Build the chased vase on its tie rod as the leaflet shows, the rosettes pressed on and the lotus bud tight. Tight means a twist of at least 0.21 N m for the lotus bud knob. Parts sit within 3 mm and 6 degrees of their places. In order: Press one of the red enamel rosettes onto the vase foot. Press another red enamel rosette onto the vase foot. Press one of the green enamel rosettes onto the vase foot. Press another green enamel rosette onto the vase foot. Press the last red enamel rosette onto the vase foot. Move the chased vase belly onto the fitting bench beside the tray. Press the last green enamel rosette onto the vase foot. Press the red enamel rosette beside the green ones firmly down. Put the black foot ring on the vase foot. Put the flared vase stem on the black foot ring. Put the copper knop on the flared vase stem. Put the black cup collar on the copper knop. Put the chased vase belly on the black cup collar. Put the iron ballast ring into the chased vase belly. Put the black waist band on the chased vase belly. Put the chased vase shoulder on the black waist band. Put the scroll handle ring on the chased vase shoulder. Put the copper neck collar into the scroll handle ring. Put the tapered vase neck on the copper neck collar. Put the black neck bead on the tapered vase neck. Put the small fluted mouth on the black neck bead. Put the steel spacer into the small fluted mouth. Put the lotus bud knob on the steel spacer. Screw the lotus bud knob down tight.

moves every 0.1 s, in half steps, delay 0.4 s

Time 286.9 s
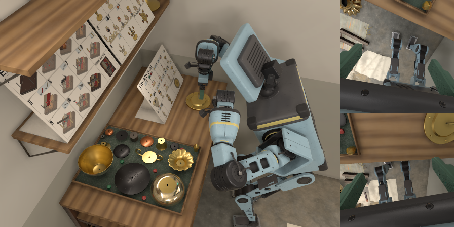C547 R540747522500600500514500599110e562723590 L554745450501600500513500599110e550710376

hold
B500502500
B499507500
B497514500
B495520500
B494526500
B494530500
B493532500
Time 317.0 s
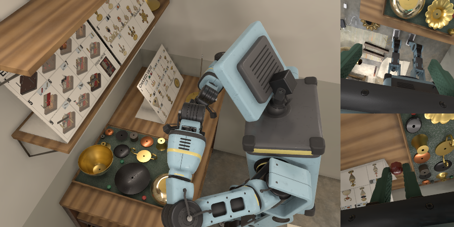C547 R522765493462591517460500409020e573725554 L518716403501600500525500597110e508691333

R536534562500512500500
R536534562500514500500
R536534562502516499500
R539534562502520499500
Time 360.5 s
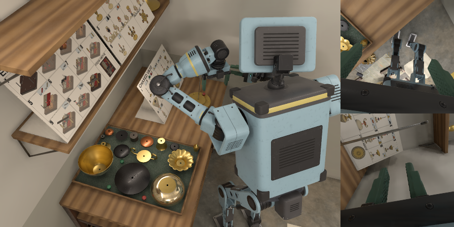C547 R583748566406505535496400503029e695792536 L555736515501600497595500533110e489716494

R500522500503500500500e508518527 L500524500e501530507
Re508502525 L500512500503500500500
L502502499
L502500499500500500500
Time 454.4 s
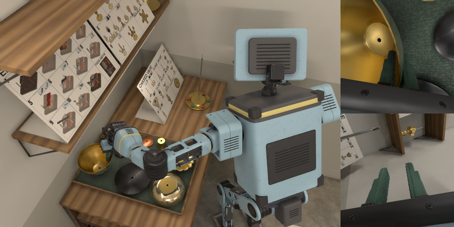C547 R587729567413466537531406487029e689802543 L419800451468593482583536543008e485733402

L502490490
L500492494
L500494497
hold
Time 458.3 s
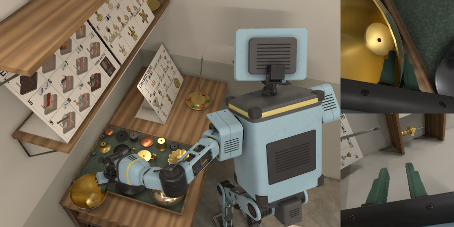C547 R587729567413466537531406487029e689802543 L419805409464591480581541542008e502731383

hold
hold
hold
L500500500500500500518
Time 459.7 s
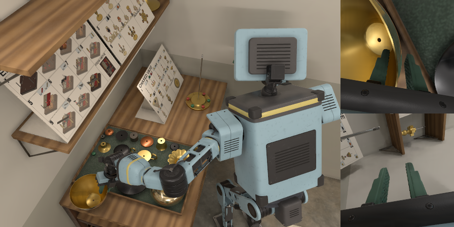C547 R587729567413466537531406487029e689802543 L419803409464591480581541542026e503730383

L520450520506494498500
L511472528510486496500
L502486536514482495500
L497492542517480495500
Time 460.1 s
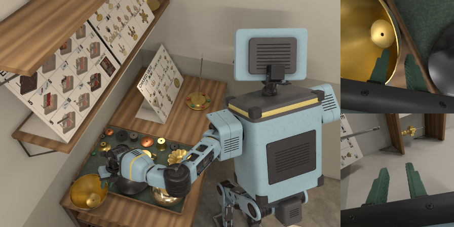C547 R587729567413466537531406487029e689802543 L424791411464591480581541542026e508725380

L495494549520478496500
L494498553519476494500
L489498555517476495500
L488500556519478497500
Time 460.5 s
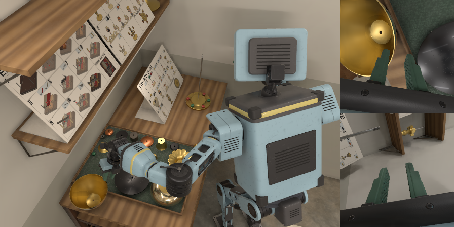C547 R587729567413466537531406487029e689802544 L426786417467593484578536551026e507725381

L483500560518480500500e472518522
L478502562518480503500
L470506569517480504500
L463510576517480507500
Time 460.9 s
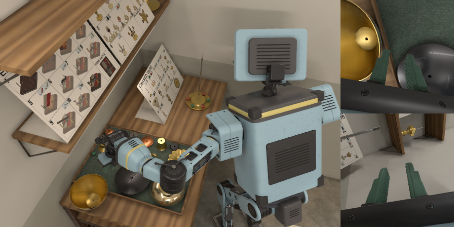C547 R587729567413466537531406487029e689802544 L424785429473596493567524571026e499728387

L455516577517480507500
L451518575517480507500
L450520570517480507500
L451522562517480507500
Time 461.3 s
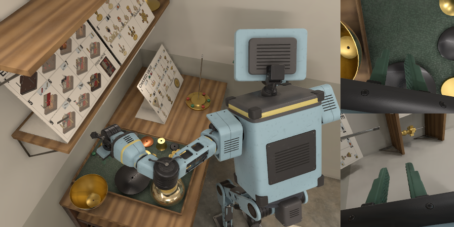C547 R587728567413466537531406487029e689802544 L419786444472596502554515583026e492731394

L454524548517480507500
L458528534514482507500
L468536518507490505500
L478540509
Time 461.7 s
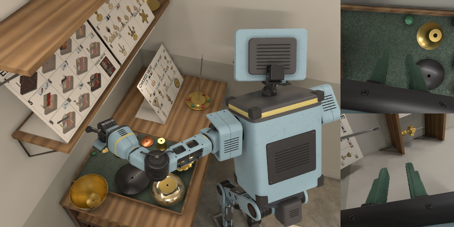C547 R587729567413466537531406487029e689802544 L409789458467594508542507590026e485734402

L484536503
L491526502
L497512500
hold
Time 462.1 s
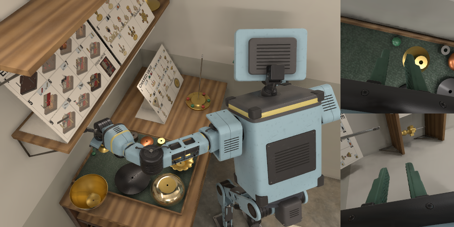C547 R587729567413466537531406487029e689802544 L400797466463592512531500595026e480737411

hold
L500502500
L497504500
L497506500
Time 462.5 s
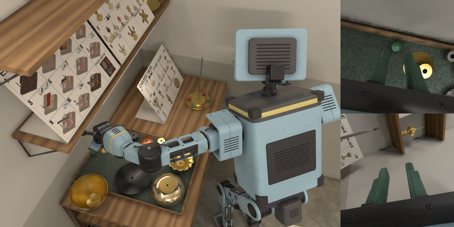C547 R587729567413466537531406487029e689802544 L398801467462592512531500595026e479738413

L496508501500498500500
L496510501
L496510501
L496510501
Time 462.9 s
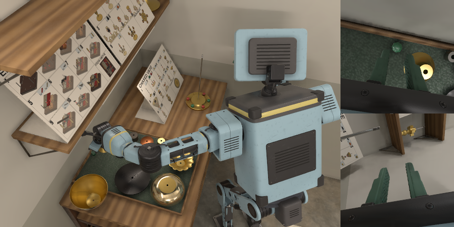C547 R587729567413466537531406487029e689802544 L398802467462592512531500595026e479738413

L494510502
L494510502
L496510501
L496510501
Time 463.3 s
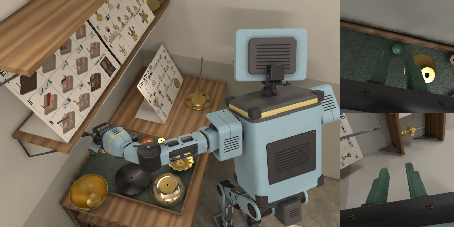C547 R587729567413466537531406487029e689802544 L397804467462592512530500595026e478738414

L496510501
L496510501
L496510501
L496510501
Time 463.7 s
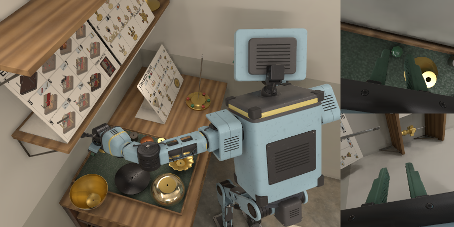C547 R587729567413466537531406487029e689802544 L396806467462592512530500595026e477739416

L496510501
L496510501
L496510501
L496510501
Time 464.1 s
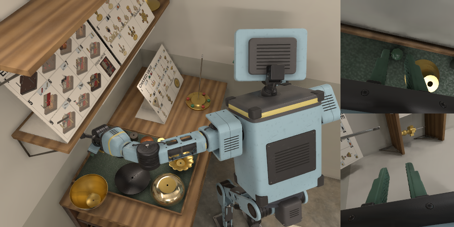C547 R587729567413466537531406487029e689802544 L395809468462592512530500595026e477740417

L496510501
L497508503
L498504501
hold
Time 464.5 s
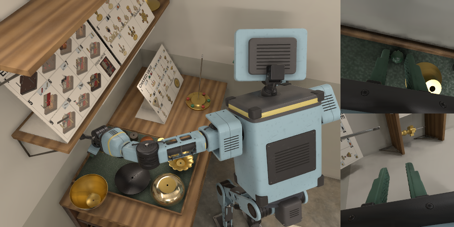C547 R587729567413466537531406487029e689802544 L394811468462592512530500595026e476741419

hold
L500500500500500500474
hold
hold
L500498500
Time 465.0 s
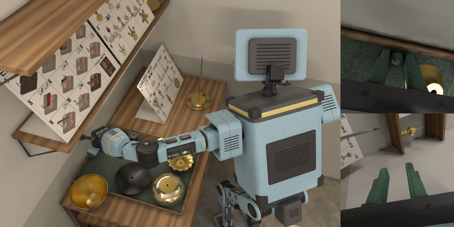C547 R587729567413466537531406487029e689802544 L394812468462592512530500595026e476741420

hold
hold
L502486499
L503470497
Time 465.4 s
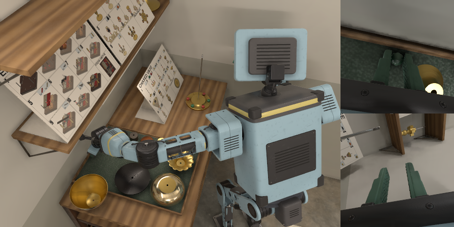C547 R587729567413466537531406487029e689802544 L394812468462592512530500595020e476741420

L509450495
L516434494
L526428493500502497500e515492466
L536434495499508496500
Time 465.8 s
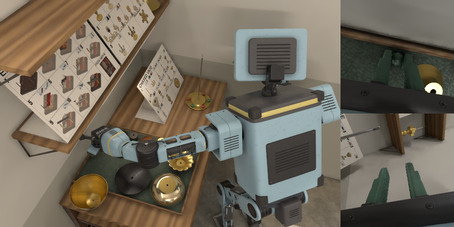C547 R587729567413466537531406487029e689802544 L394810468462592512530500595020e476740418

L551448500498518494500
L568462507495526491500
L580470515494530490500
L588476521494532487500e514496474
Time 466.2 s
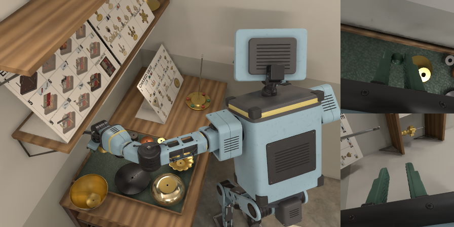C547 R587729567413466537531406487029e689802544 L398796467463592513531500595020e479738411

L589480526494532487500
L592484529495532488500
L589492528494532490500
L583494528496532493500
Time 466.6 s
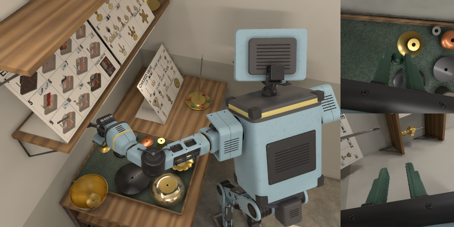C547 R587728567413466536531406487029e689802543 L413787469471595515549501587020e483736404

L580496533496532495500e503504495
L578496538497534497500
L580496542499534498500
L579496545499534498500
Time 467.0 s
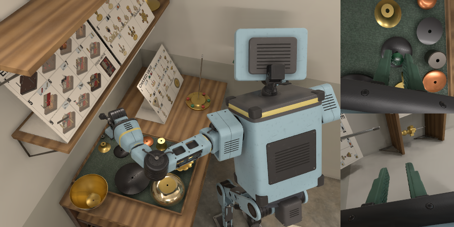C547 R587729567413466537531406487029e689802543 L432784475482597517568500573020e486734401

L578496546499532498500
L578498546500532497500e487510519
L576496550500534497500
L575496552499534498500
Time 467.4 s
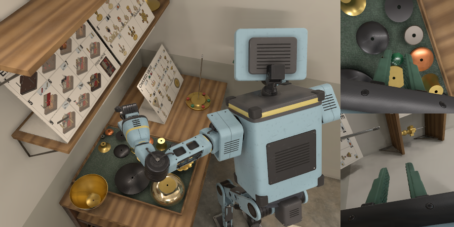C547 R587729567413466537531406487029e689802543 L450783483487597519584501554020e485735401

L572498551497532500500
L569498554500532500500
L566498554500534500500
L561498551499534498500
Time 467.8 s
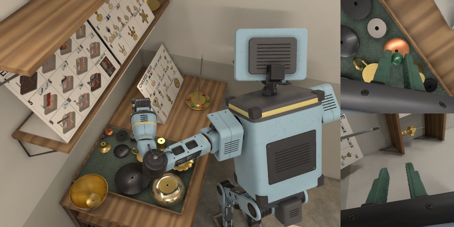C547 R587729567413466537531406487029e689802543 L466782493493598520595500531020e482736407

L558498553499534498500
L553500552502532499500
L552502553502532499500
L549502553502532499500
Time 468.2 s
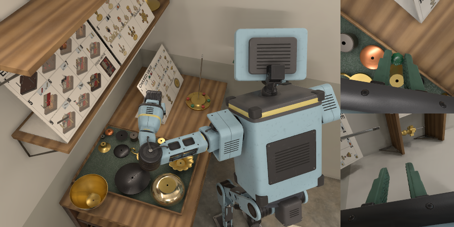C547 R587728567413466537531406487029e689802543 L481782505498598520600500506020e476738419

L548504554502532499500
L546508555504532499500
L543510555504532499500e495508563
L542510554503534500500
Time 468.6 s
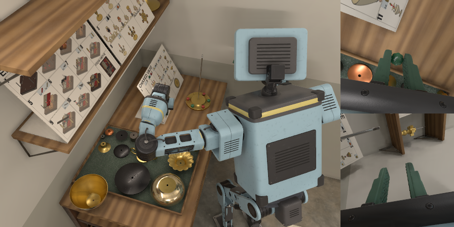C547 R587729567413466537531406487029e689802543 L493782517504598520598500482020e473741433

L540508555503534500500
L538510555502532499500
L534510550503532497500
L532510549503532497500
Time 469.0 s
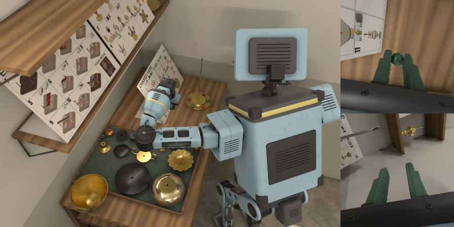C547 R587729567413466537531406487029e689802544 L502784529510597520591499458020e471743447

L528508547503532500500
L525508547503532500500
L521508545503532497500
L520510544502532496500
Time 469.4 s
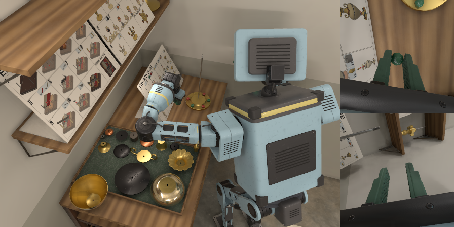C547 R587729567413466537531406487029e689802544 L510786540516597519577499437020e472746461

L520510544502534496500
L518508545503534497500
L517508544503532497500
L514510541500532497500
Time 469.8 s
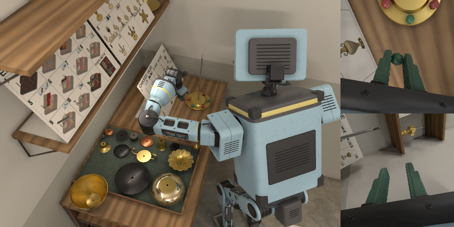C547 R587729567413466537531406487029e689802544 L515788550522596515560500420020e475748473

L513512539500532497500
L515512538503532497500e526500544
L515512535503532497500
L515510535503532497500
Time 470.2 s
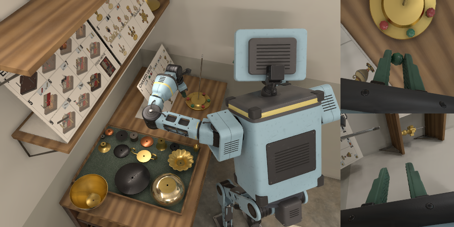C547 R587729567413466537531406487029e689802544 L519790560527596510537499407020e480751484

L515512532502532496500
L516508531502532496500
L515510526500532497500
L515510524500532497500
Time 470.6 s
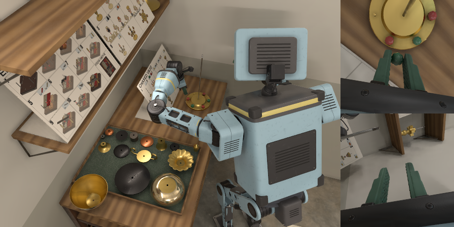C547 R587728567413466537531406487029e689802543 L522792568532595504513500401020e486751493

L516508521500532497500
L516508518499532498500
L517510517499532498500
L519510518499532496500
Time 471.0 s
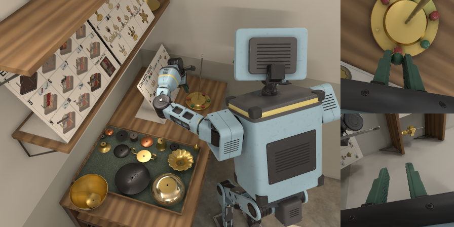C547 R587729567413466537531406487029e689802543 L526795575534594496489500401020e493752503

L519514518499532496500
L519516518500532497500
L520518520500528497500
L519518518499522498500
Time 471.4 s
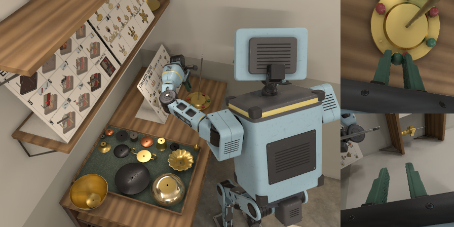C547 R587729567413466537531406487029e689802543 L530796579534593486464500407020e502752511

L517520517500512500500
L513520512
L507514508
L503506503
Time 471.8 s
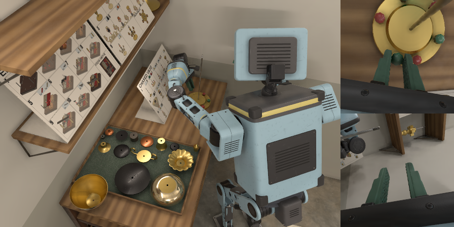C547 R587729567413466537531406487029e689802543 L534800583533592478445500417020e513752519

hold
hold
hold
L500504500
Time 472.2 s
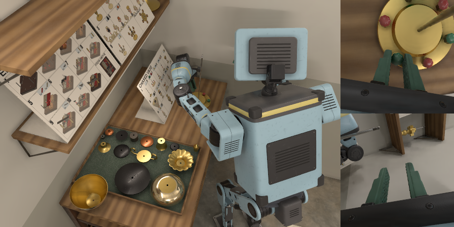C547 R587729567413466537531406487029e689802543 L536803585532592477442500419020e517752521

L502510499
L502512499
L502510499
L502510499
L502512499
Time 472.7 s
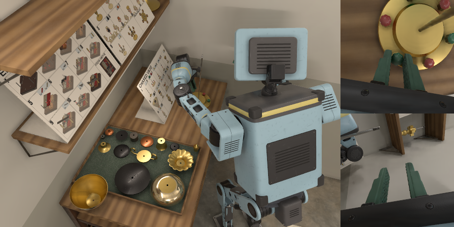C547 R587729567413466537531406487029e689802543 L536805585533592477442500419020e516753520

L500512500
L500510500
L500508500
hold
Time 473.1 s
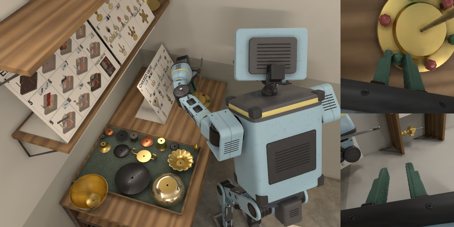C547 R587729567413466537531406487029e689802543 L537807585533592477442500419020e516754520

L500500500
hold
hold
L500502500
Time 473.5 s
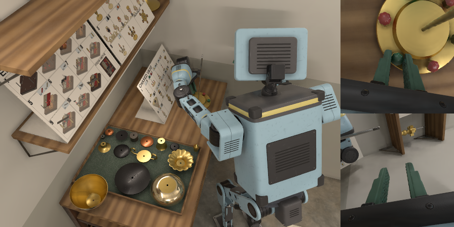C547 R587729567413466537531406487029e689802543 L537809585533592477442500419020e517755520

L500506500
L500508500
L500508500
L500508500
L500508500
L500504500
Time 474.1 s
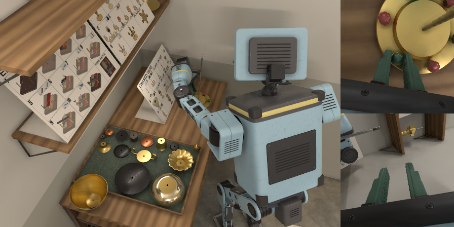C547 R587729567413466537531406487029e689802543 L537810585533592477442501419020e517756520

L500504500
L500506500
L500506500
L500506500
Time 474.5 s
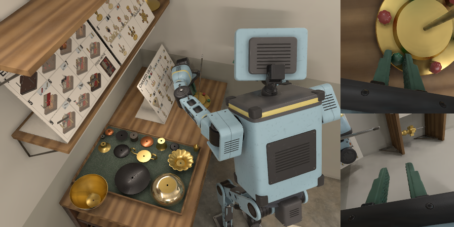C547 R587729567413466537531406487029e689802543 L537811585533592477442500419020e517756520

L500508500
L500510500
L500510500498500501500
L500512500
hold
L499512498499500498500
hold
